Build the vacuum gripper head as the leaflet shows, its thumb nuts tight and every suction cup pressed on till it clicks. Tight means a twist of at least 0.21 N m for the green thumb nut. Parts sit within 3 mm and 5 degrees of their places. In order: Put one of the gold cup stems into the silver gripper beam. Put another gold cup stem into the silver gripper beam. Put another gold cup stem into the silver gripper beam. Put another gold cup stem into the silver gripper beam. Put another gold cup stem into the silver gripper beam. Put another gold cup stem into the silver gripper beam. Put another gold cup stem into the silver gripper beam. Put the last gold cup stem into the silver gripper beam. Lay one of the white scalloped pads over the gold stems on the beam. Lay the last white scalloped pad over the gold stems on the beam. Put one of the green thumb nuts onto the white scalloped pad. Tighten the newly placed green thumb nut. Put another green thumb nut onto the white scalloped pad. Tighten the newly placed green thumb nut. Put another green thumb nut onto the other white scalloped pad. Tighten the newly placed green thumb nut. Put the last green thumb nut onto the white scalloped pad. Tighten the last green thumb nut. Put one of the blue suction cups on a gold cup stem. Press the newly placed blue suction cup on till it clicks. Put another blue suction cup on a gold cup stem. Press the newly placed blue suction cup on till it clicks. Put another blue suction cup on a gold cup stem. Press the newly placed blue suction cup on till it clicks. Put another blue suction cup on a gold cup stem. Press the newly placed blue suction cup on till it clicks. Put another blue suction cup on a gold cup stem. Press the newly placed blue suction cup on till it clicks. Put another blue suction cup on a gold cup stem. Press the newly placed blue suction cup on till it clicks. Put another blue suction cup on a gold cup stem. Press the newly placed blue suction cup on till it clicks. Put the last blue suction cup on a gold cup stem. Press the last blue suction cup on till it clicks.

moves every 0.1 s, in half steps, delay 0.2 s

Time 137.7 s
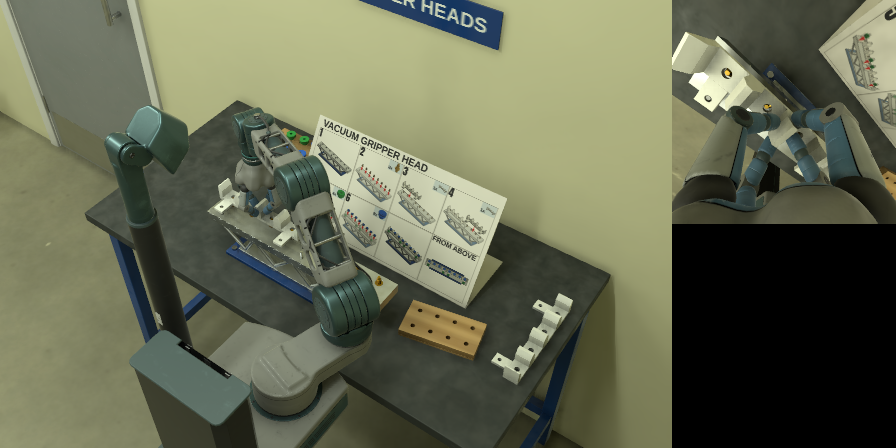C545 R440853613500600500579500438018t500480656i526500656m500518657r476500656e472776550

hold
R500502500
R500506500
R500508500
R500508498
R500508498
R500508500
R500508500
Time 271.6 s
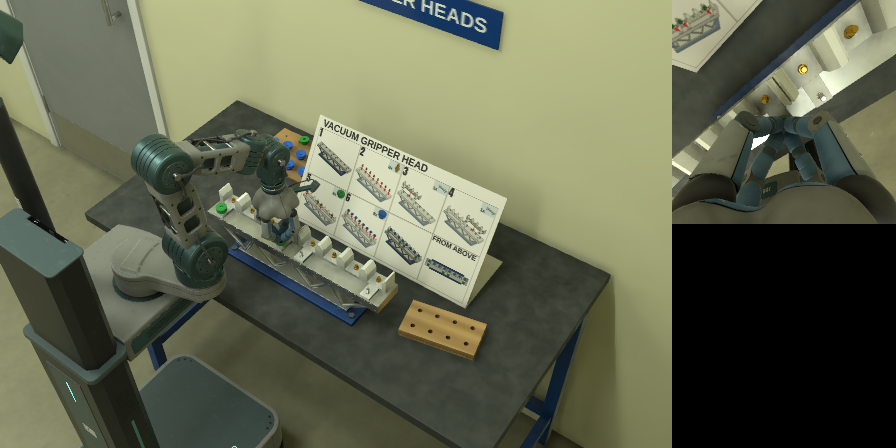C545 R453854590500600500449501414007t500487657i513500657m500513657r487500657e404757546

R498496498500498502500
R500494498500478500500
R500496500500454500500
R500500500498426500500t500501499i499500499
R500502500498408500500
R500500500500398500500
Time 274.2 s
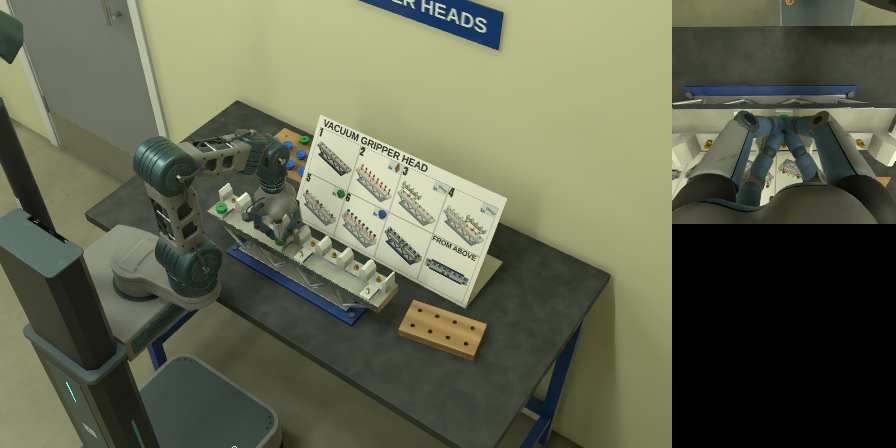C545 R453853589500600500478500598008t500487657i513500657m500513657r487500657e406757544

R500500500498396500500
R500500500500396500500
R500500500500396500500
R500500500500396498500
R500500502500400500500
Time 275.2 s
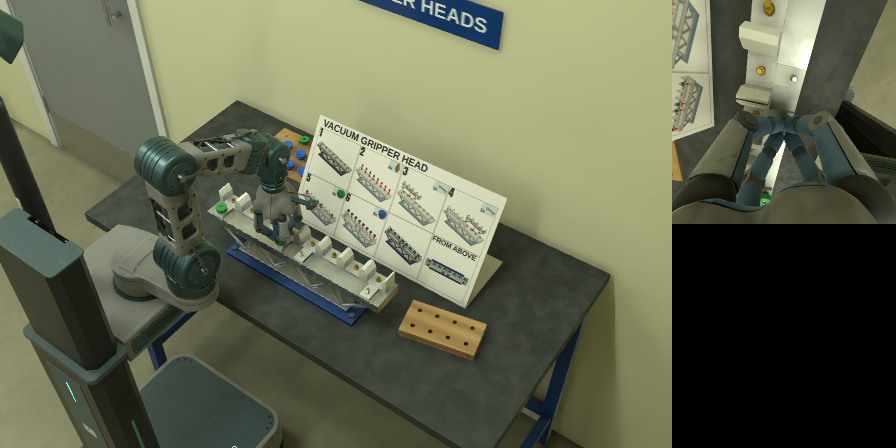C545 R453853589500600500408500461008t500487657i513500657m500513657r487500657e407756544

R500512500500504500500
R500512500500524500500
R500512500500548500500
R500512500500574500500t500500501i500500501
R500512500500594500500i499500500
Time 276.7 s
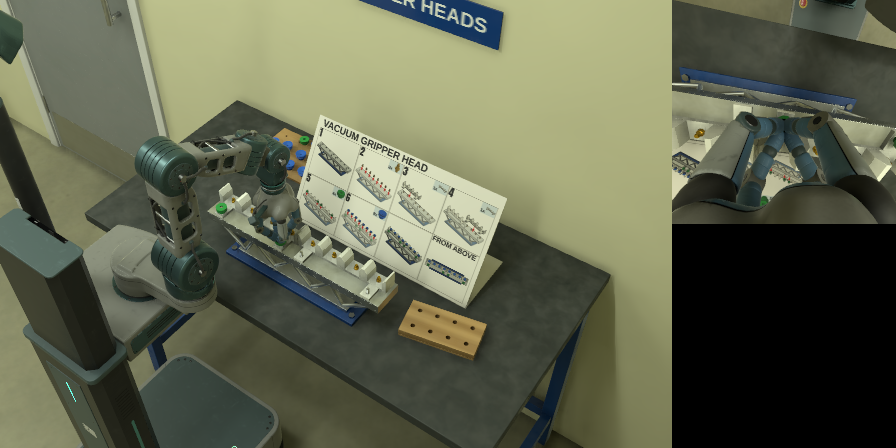C545 R453854589500600500479500598004t500489657i511500657m500512657r489500657e407757544

R500510500500606502500m500500501r499500500
R500510500500606500500t500501500i499500500m500499500r501500500
R500510500500608500500m500499499
R500510498500608500500
R500510498500606502500t500501500
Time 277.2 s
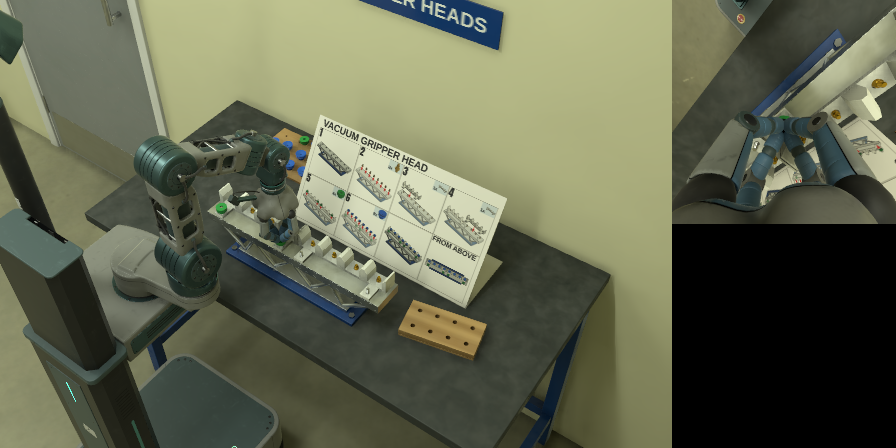C545 R452854589501600500566500575005t500488657i511500657m500512657r488500657e406757544

R500510498500606502500m500499500r501500500e506500501
R500510498500606500500i500500499e506500499
R500510498500606500500t500499500i501500500r500500499
R500510498500606500500r499500500
R500510498500606500500m500501500
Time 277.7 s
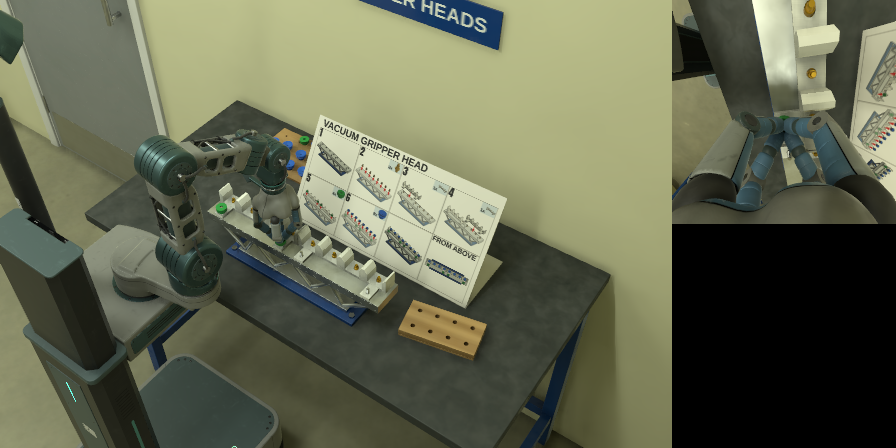C545 R452854590500600500600500490005t500488657i512500657m500512657r489500657e407757545

R500510498500608500500t500501500i498500500m500499500r502500500
R500510498500608500500t500503499i496500498m500497498r504500498
R500510498500606500500i495500498m500495498r505500498
R500510498500606500500m500496498
R500508498500606500500i496500499r503500499e504500503
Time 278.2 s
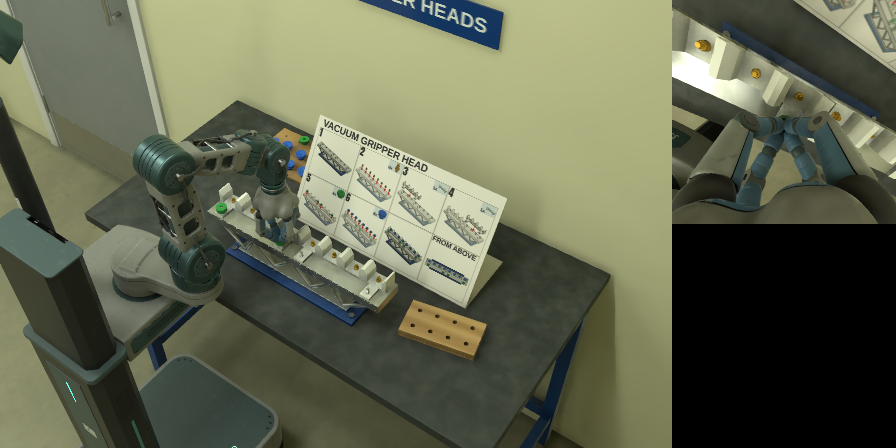C545 R453854590500600500550500413005t500488657i512500657m500512657r488500657e406757545

R500508498500604500500i497500499m500497499
R500508498500588500500t500501500
R500508500500568502500i498500499m500498499r502500499
R498508500500538502500
Ri499500500m500499500r501500500
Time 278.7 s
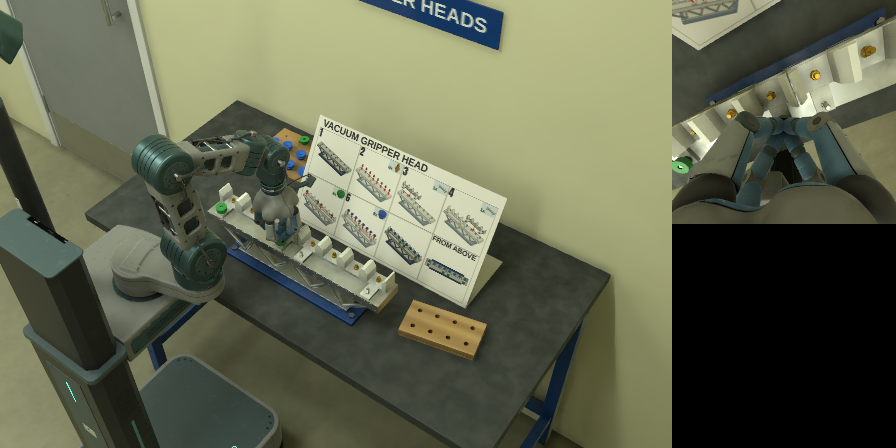C545 R453854590501600501464501407004t500488657i511500657m500511656r489500657e405757546

R498508500498504500500t500499500
Ri499500500m500500501
Ri501500500r500500501
hold
R500506498t500501500i499500500m500499500r501500500
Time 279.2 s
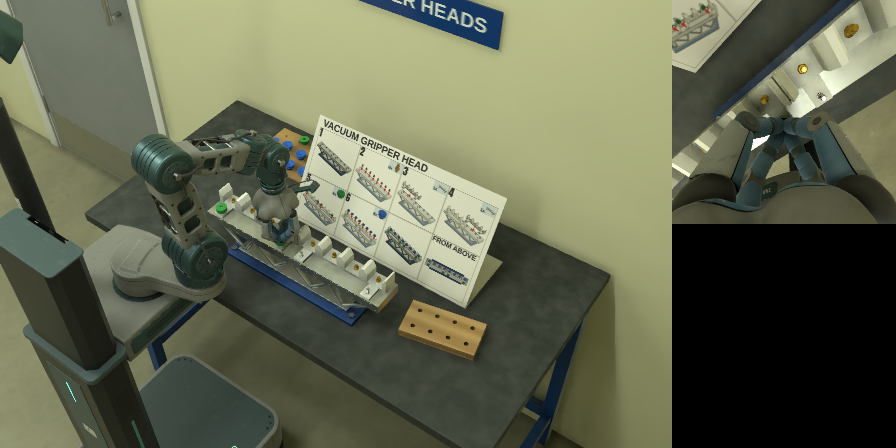C545 R453854590501600500449500414004t500488657i511500657m500511657r489500657e405757546

R500498498
R498494498500488500500t500500501i501500500m500502500r498500500
R500494500500466500500m500501500r499500500
R500498500500440500500
R500502500500416500500
R500500500500402500500
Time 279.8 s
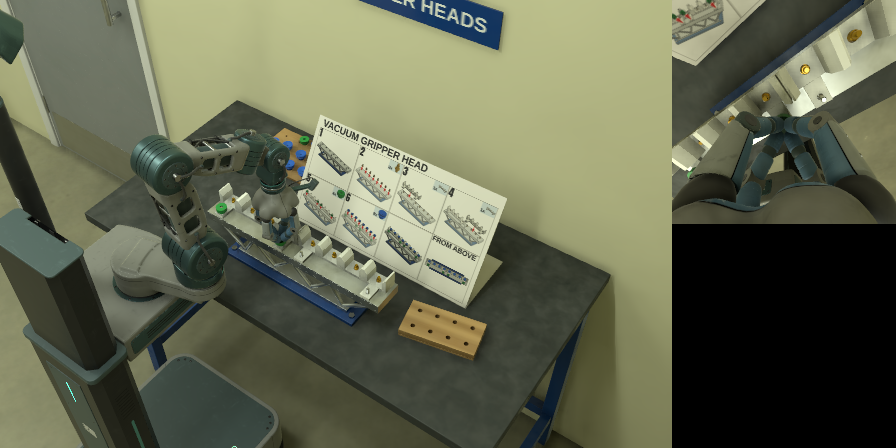C545 R453853589500600500459500409007t500487658i513500657m500513657r487500657e404757546

R500500500500396500500
R500500500500396500500
R500500500500396500500
R500500500500396500500
R500500500500396500500
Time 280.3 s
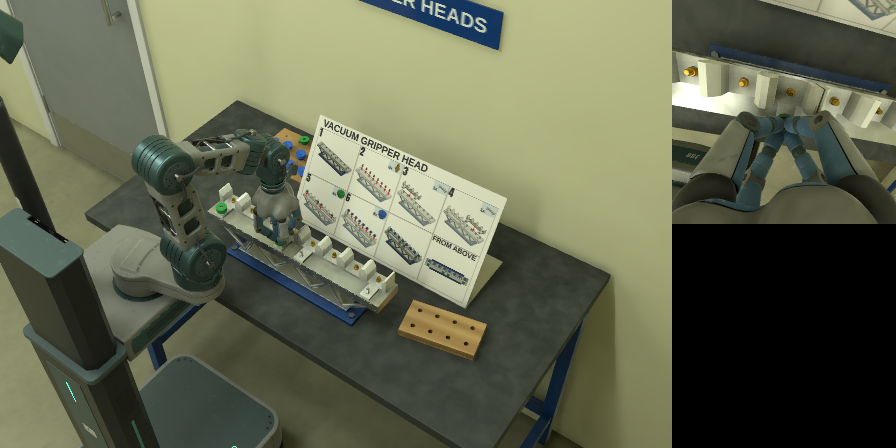C545 R453854589500600500542500409007t500487658i514500657m500513657r487500657e405757545

R500500500500396500500
R500500500500396500500
R500500500500396500500
R500500502498396500500
R500500500498396500500
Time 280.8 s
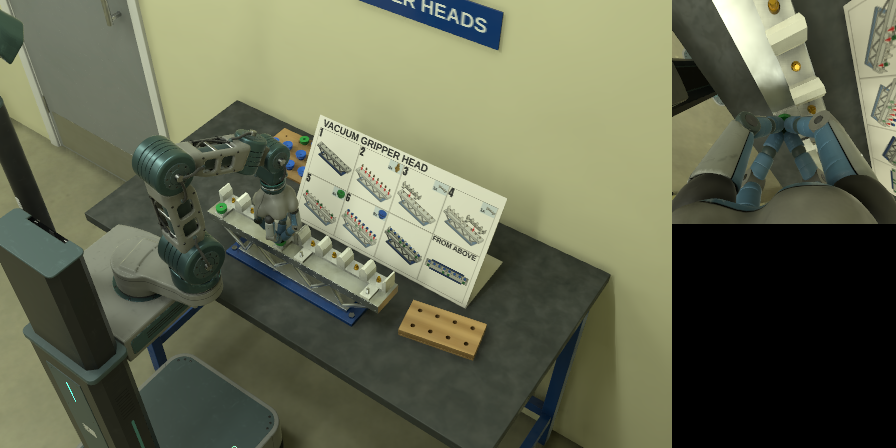C545 R452853589500600500598500481007t500487658i514500657m500513657r487500657e405757544

R500500500500396500500
R500500500500396500500
R500500500500396500500
R500500500500396500500
R500500500500396500500
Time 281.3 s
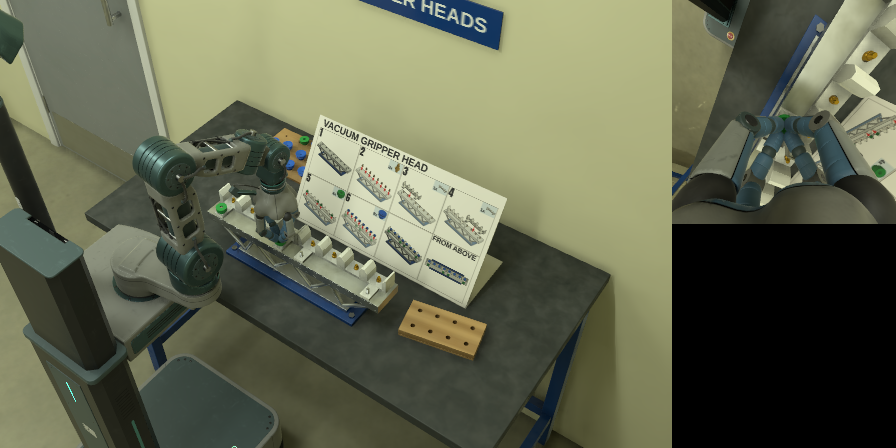C545 R452853589500600500573500568007t500487658i514500657m500513657r487500657e406757544

R500500500498396500500
R500500500498396500500
R500500500500396500500
R500500500500398500500
R500500500500398500500
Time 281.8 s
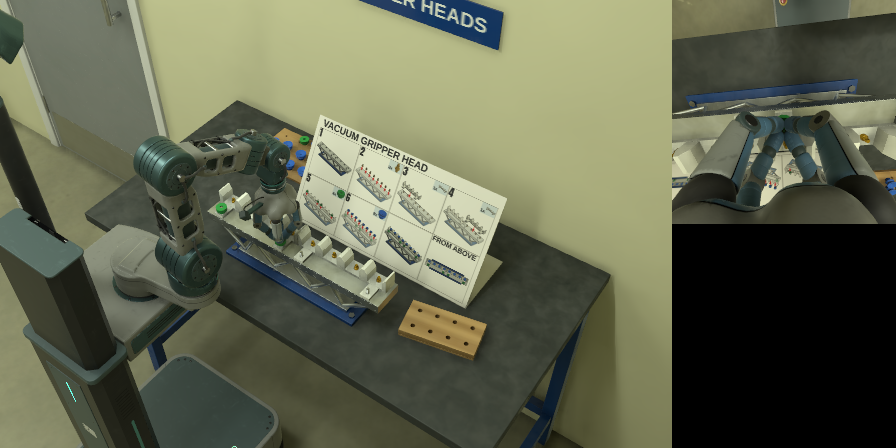C545 R453853589500600500487500599007t500487658i514500657m500513657r487500657e406756544

R500500500500396500500
R500500500500396500500
R500500500500396498500
R500500502500396498500
R500500500500396500500
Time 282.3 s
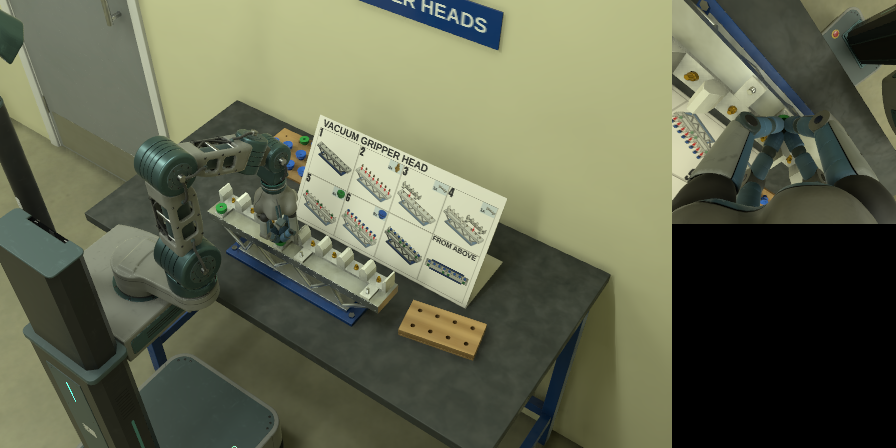C545 R453853589500600500413500549007t500487658i514500657m500513657r487500657e407756544

R500500500500406500500
R500500500500424500500
R500502500500450500500
R500506500500476500500
R500510500
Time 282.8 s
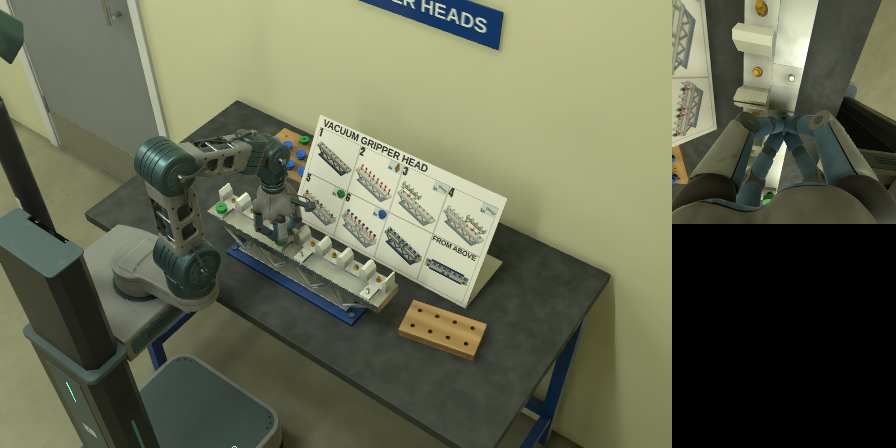C545 R453853589500600500406500466007t500487658i514500657m500513657r487500657e407756544

R500512500
R498512500500514500500t500499500
R498512500500536500500
R498512500498562502500
R500512500498586502500
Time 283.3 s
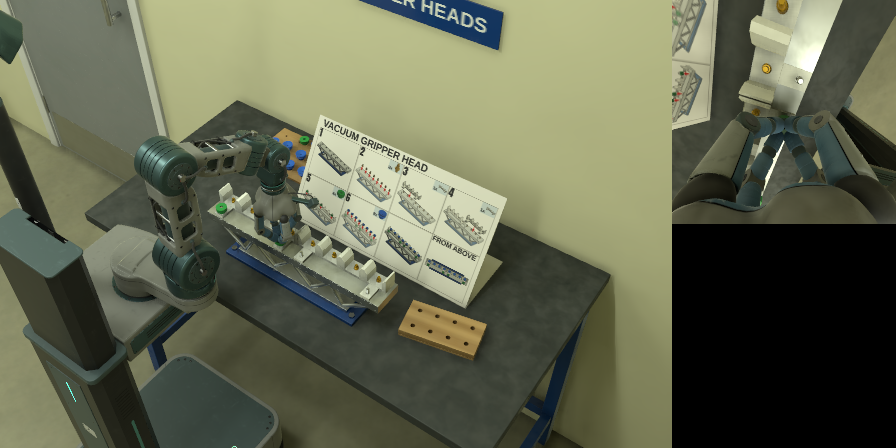C545 R453854589501600501409501459006t500488657i514500657m500513657r487500657e407756544

R500512500500600502500m500501501e508502500
R498512498500606500500i499500501
R498512498500608500500
R500512500500608502500
R500512500500606502500t500499501i500500501r499500501
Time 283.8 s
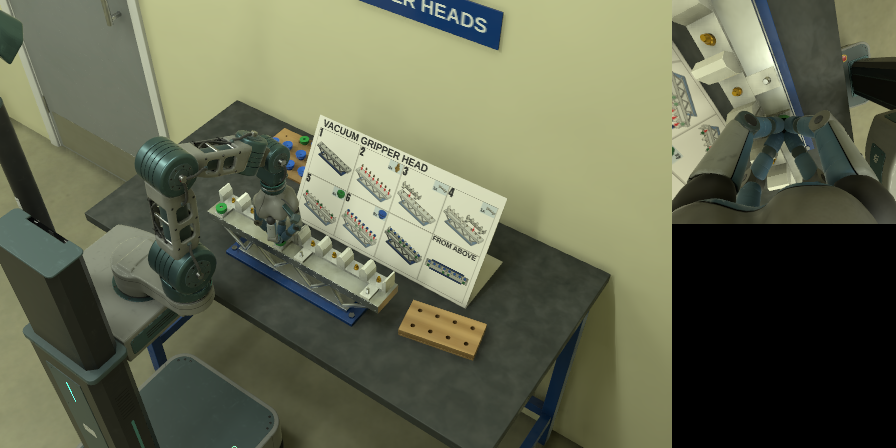C545 R453854589501600501405501531006t500487657i513500657m500512657r487500657e407757544

R500512500500606502500m500502501
R500512500500606500500
R500512500500606500500
R500512498500606500500t500498501i501500501
R500512498500606502500
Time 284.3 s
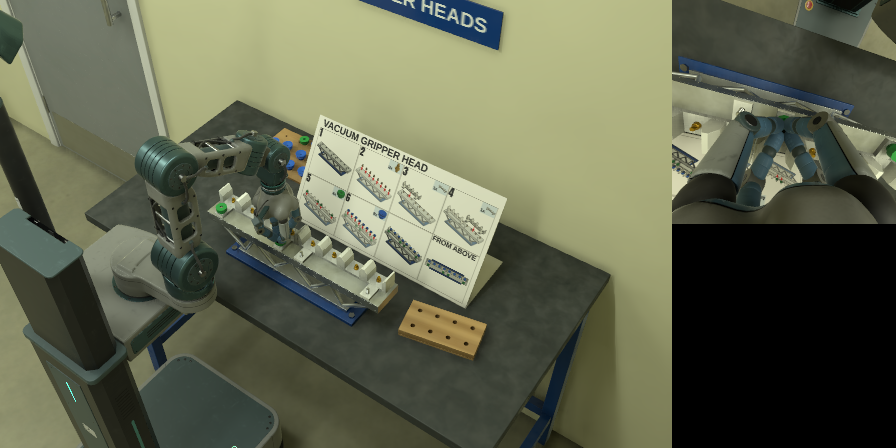C545 R453854589501600500469500595006t500487657i512500657m500513657r487500657e407756544

R500512498500608502500
R500512498500608500500
R500512498500606500500
R500512498500606500500
R500512498500606502500i502500501e506500501
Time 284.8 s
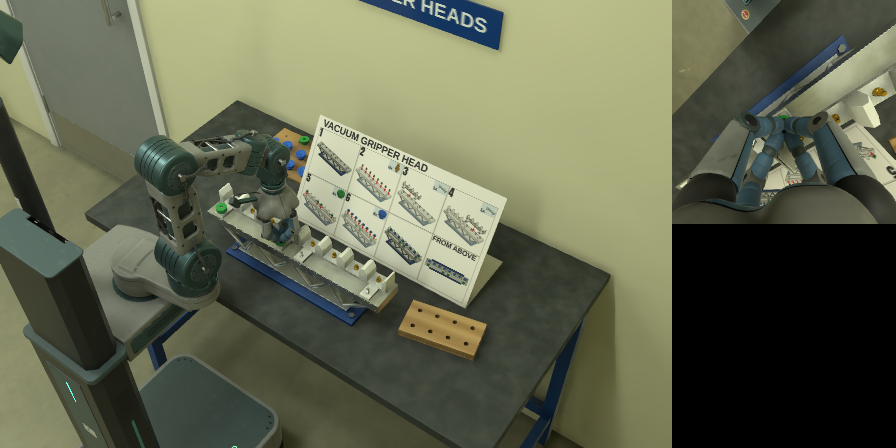C545 R453854590500600500559500581006t500488657i512500657m500513657r487500657e407756544

R500512498500608500500m500501500
R498512498500608500500t500497500
R498512498500606500500
R500512498500606502500t500497501
R498512498500606502500r498500501
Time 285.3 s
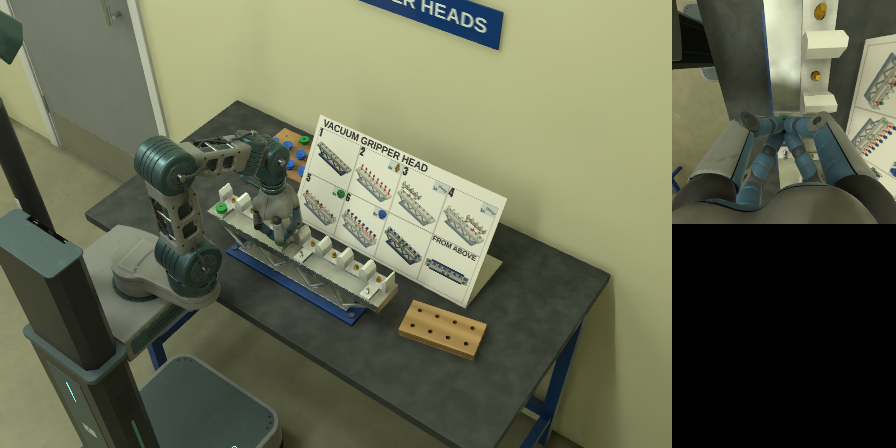C545 R453854590501600500600499499007t500487657i513500657m500513657r487500657e407757544

R498510498500606502500t500501500
R498510498500606500500t500502500m500500501
R498510498500608500500e504500503
R498510498500608502500i502500501e506498503
R498510498500606502500t500502499e505500505
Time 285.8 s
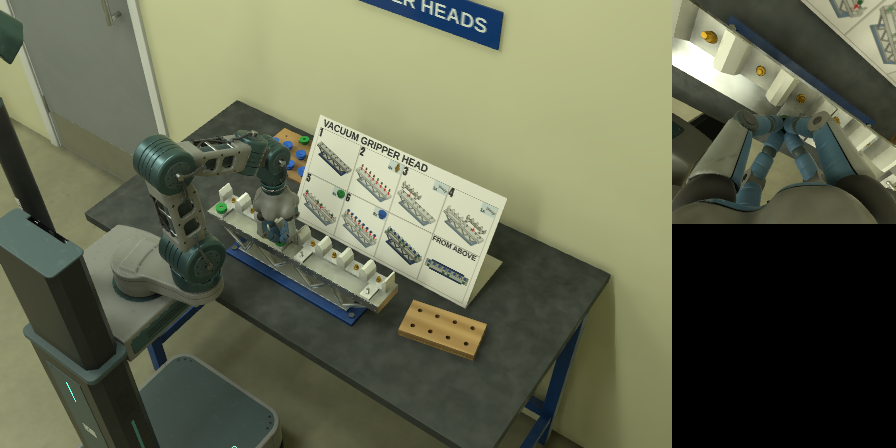C545 R453854590501600501558500419009t500486658i513500657m500513657r488500657e406757545

R498510498500606502500
R498510500500596500500
R498510500500578500500r497500501
R498510500500552502500t500503498
R498510500500526502500
